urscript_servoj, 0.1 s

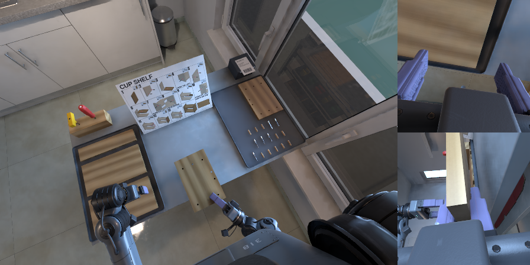R joints -38 -8 11 65 -63 44 31, 164 -74 52, 89 45 0, 5 -10 -99, 20. L joints -22 -3 1 124 -11 -103 8, 301 231 150, 0 0 -100, 0 -100 0, 94. Torso joints 595. Base. Camera 209 -21 900, 30 -13 -94, -40 -92 0
servoj([-0.6656, -0.1341, 0.1911, 1.1263, -1.1045, 0.7648, 0.5337]) # right
rq_move(200) # right
servoj([-0.3825, -0.0553, 0.0246, 2.1711, -0.1959, -1.7908, 0.1478]) # left
rq_move(0) # left
set_torso([0.595])
set_base([0.000, 0.000, 0.0000])

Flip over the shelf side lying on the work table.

servoj([-0.6069, -0.1054, 0.1583, 1.0135, -1.1328, 0.8310, 0.5591]) # right
rq_move(255) # right
servoj([-0.3824, -0.0559, 0.0260, 2.1707, -0.1957, -1.7906, 0.1461]) # left
set_base([0.000, 0.000, 0.0002])
